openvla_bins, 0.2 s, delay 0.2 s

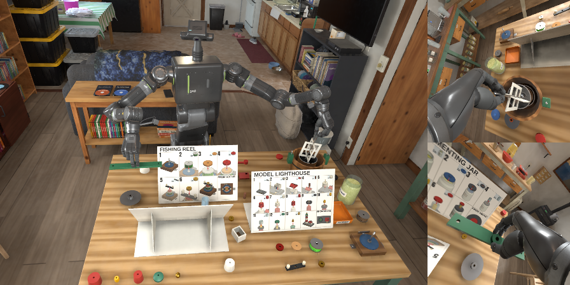R -356 91 1329, -6 84 54, 6 54 -84, 21, tips 15 27 124, 24 61 126, 7 64 125, -10 43 56, -22 42 51. L 559 -45 1551, -21 67 71, -62 -65 44, 0, tips 16 -40 124, 24 -52 126, 7 -55 125, -10 -41 60, -22 -40 54. Base. Camera 1161, 6 -81 -58

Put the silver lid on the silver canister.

128 128 128 128 128 128 15 128 128 128 128 128 128 128 128 128 128 128 128 128 128 128 132 131 124 128 128 128 0 128 128 128 128 128 128 128 128 128 128 128 128 128 128 128 128 128 128
